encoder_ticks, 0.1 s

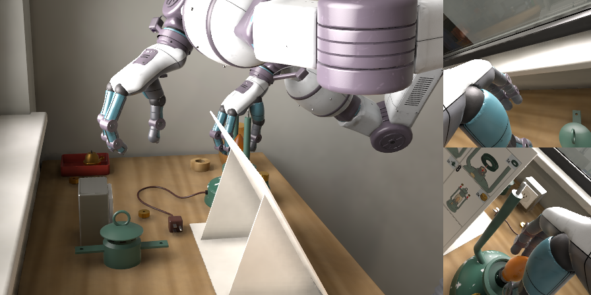R joints 14 33 4 133 44 -88 -4, 507 -278 142, 0 -2 -100, 89 46 -1, 50, tips 21 22 153, 34 92 155, 9 93 154. L joints 101 30 -88 101 50 -102 107, 749 75 273, 0 0 -100, -76 -65 0, 61, tips 21 -17 153, 33 -99 155, 9 -99 154. Torso joints 525. Base. Camera 724 1145 598, -11 -95 -30, -99 11 3
2207,2425,2096,3559,2543,1045,2005,50,21,22,153,34,92,155,9,93,154,3198,2392,1043,3197,2621,884,3267,61,21,-17,153,33,-99,155,9,-99,154,525,0,0,2048

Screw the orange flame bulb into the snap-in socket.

2238,2482,2087,3495,2742,1061,1797,49,21,23,154,34,92,155,9,93,155,3198,2392,1043,3197,2621,883,3267,62,21,-17,153,33,-99,154,9,-99,154,525,0,0,2048
